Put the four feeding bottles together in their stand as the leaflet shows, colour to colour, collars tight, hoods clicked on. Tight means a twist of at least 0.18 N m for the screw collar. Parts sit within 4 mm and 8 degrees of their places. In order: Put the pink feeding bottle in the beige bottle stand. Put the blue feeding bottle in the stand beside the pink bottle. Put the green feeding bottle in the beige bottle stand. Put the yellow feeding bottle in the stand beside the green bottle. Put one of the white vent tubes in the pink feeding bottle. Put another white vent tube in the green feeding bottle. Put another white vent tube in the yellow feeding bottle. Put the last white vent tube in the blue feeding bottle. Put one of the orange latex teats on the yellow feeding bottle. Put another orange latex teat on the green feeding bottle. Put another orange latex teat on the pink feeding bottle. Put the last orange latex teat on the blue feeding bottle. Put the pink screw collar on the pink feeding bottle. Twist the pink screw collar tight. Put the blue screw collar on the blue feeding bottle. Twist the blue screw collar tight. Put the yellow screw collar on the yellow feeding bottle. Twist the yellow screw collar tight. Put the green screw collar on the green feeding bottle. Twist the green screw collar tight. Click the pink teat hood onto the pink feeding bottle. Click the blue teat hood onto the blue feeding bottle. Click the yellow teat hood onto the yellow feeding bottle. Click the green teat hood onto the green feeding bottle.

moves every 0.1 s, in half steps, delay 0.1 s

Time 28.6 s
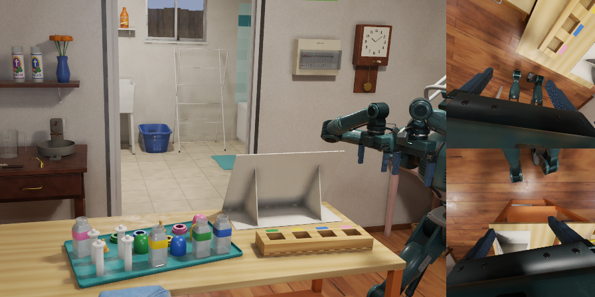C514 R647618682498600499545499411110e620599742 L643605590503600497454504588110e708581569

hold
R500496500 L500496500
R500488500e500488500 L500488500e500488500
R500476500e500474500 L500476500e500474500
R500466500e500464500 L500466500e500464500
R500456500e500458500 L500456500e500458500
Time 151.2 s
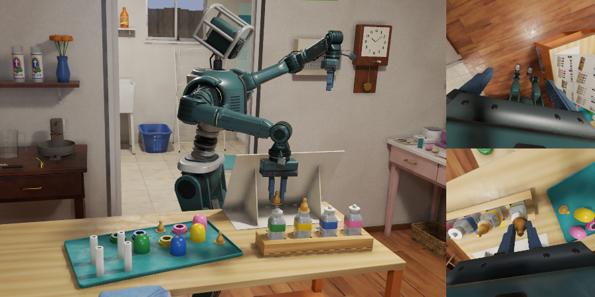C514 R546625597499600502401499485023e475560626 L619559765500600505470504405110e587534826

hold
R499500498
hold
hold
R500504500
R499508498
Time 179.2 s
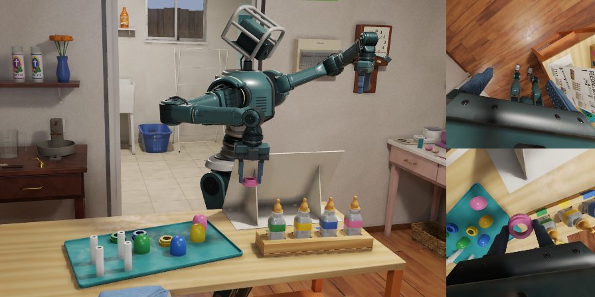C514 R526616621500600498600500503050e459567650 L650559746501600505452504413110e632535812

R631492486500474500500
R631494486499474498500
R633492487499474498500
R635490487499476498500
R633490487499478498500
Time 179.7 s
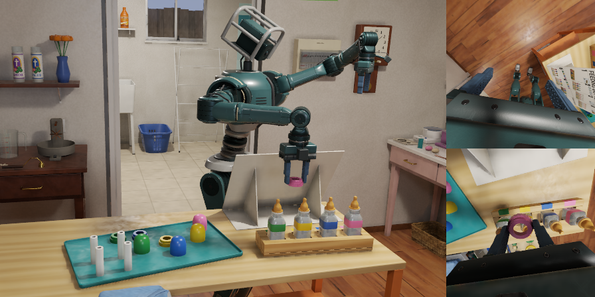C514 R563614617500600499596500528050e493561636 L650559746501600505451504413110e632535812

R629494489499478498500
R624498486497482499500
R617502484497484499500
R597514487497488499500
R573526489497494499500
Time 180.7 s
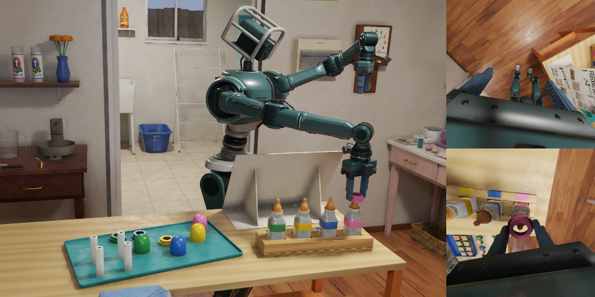C514 R608626612501600498588500548050e545567648 L650559746501600505451504413110e632535812

hold
hold
R499500498
hold
hold
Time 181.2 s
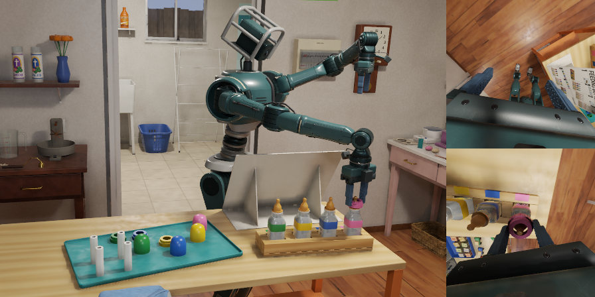C514 R608629612501600498587500549050e546569648 L650559746501600505451504413110e632535812

R500502500
R498504501
R498508501
R500510500
R500514500
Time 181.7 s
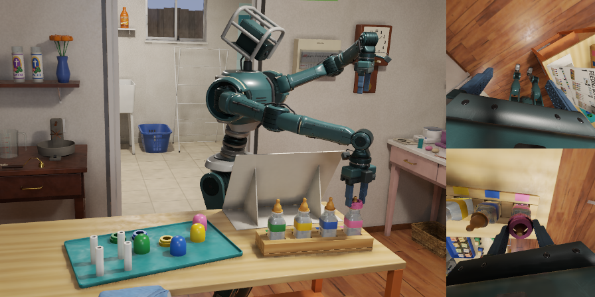C514 R608630612501600498587500549050e546569648 L650559746501600505451504413110e632535812

R500514500
R500514500
R500510500
R500506500
hold
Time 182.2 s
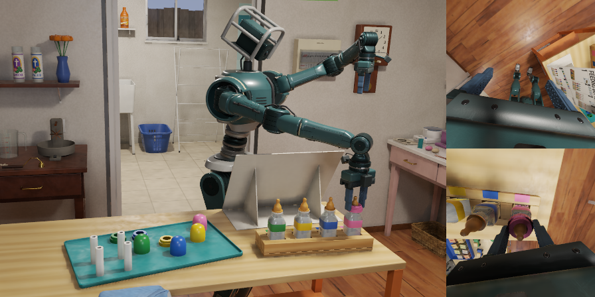C514 R608633612502600498587499549050e546571648 L650559746501600504451504413110e632535812

hold
R500506500500546500500
R500506500500594500500
R499506503500608500500
R499506503500610500500
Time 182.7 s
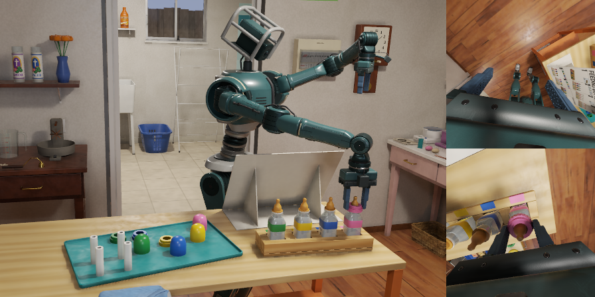C514 R609633613501600498600499506050e546571648 L650559747501600504451504413110e632535812

R498506501500612500500
R498506501500612500500
R500506500500612500500e500494500
R500504500502612499500
R500506500500610500500
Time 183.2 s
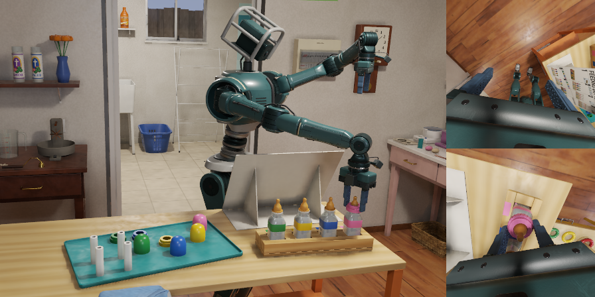C514 R611633613499600498555499417050e546570648 L650559747501600504452504413110e632535812

R501506502500610500500
R501506502500610500500
R500506500502612499500
R500506500502610499500
R500506500500610500500
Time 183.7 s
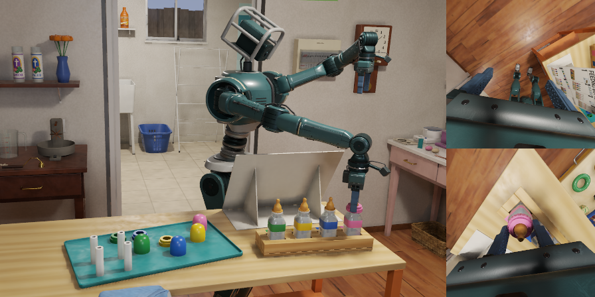C514 R613634610498600500455500411050e546570648 L650559747501600504451504413110e632535812

R501506502500610500500
R500506500500610500500
R500506500502612499500
R500506500502612499500
R500506500500610500500
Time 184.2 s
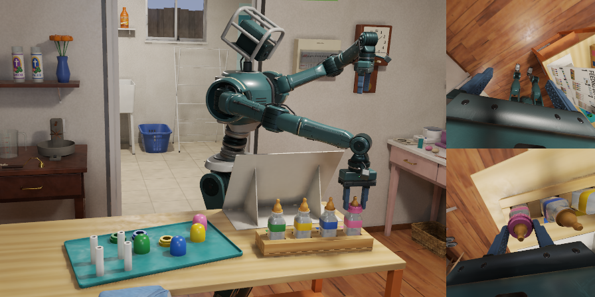C514 R611634608500600502400500494050e546570648 L650559747501600504451504413110e632535812

R500506500500610500500
R500506500500612500500
R500506500500610500500
R502506499500610500500
R502506499500610500500
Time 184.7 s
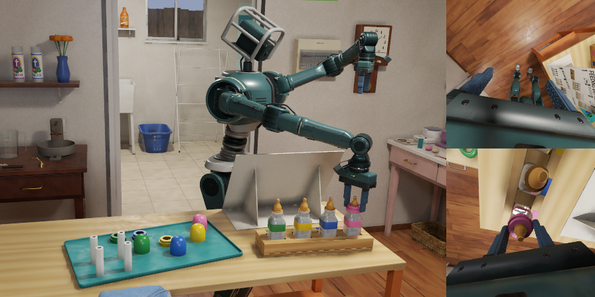C514 R609634608501600501445500583050e546570648 L650559747501600504451504413110e632535812

R500506500500612500500
R500506500500604500500
R500506500500564500500
hold
R500506500500504500500
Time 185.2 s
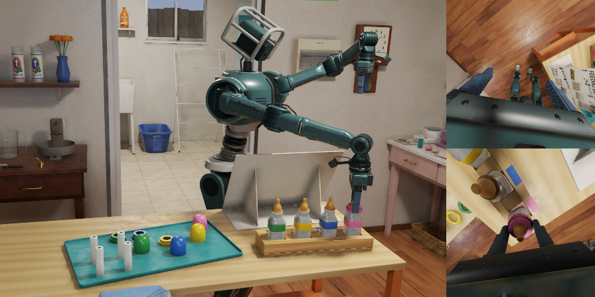C514 R608634610502600500522500598050e547570649 L650559747501600504451504413110e632535812

hold
R500506500500500500514
R500506500500500500512
hold
hold
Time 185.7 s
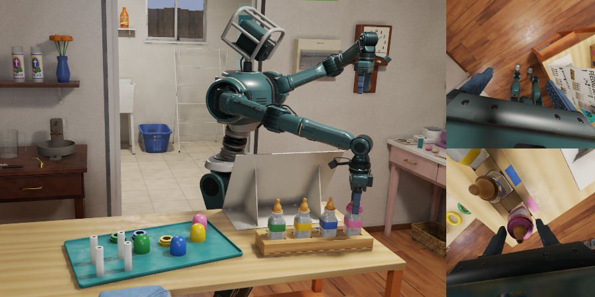C514 R608635610502600500522499597062e547570649 L650559746501600505452504413110e632535812

R500498500500492500500
R500498500500454500500
R500500500500412500500
R498500501500394500500
R498500501500390500500
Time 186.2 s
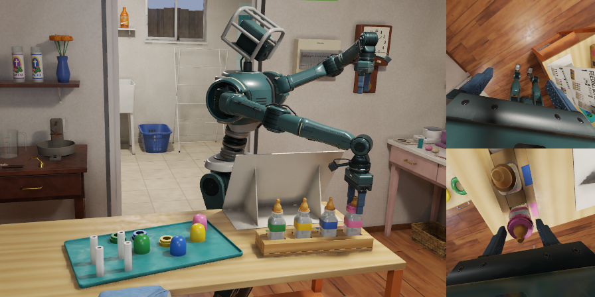C514 R608635609502600501478499598062e547570649 L650559746501600505452504413110e632535812

R500500500500390500500
R500500500500392500500e500494500
R500500500500390500500
R502498499500390500500
R500500500500390500500
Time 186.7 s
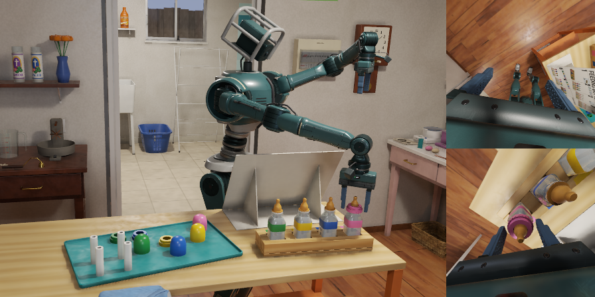C514 R611634608500600502404499529062e546570648 L650559746501600504451504413110e632535812

R500500500500392500500
R499500498500390500500
R500500500500390500500
R498500501500392500500
R498500501500390500500
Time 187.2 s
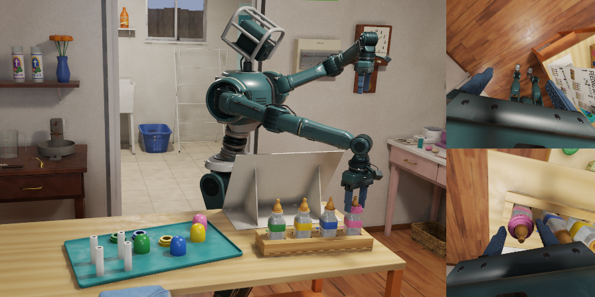C514 R613634610498600501427499432062e546570648 L650559746501600505451504413110e632535812

R500500500500390500500
R500500500500390500500
R500500500500392500500
R500500500500392500500
R499500498500390500500
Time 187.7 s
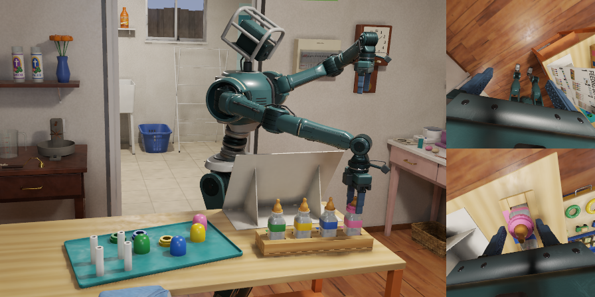C514 R612634612498600499522499403062e546571648 L650559746501600505452504413110e632535812

R499500498500398500479
R500500500500438500500
R500500500500478500500
hold
R500500500500508500500
